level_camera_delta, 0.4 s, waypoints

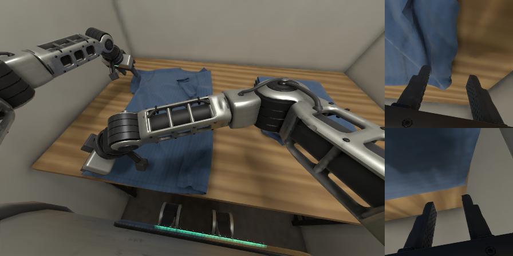R -274 344 157, -72 69 5, -7 -1 -100, 36. L -305 339 604, 0 84 54, -99 -9 14, 50. Base. Head 8 52. Camera 398, 0 79 61, 100 0 0

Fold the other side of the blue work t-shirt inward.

R456531498501499502500 L498533504 E500500
